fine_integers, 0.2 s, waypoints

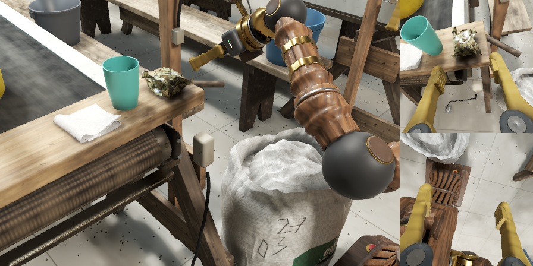R 375 -145 957, 0 0 -100, 0 -100 0, 100. L 535 430 975, 78 11 -62, 14 -99 -1, 72. Camera -31 983 1344, 59 -55 -59, -68 -74 1
37530,-14519,95734,31395,-16,-14,10000,53450,43000,97493,-27588,-1838,-13452,7189

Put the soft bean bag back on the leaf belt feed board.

done
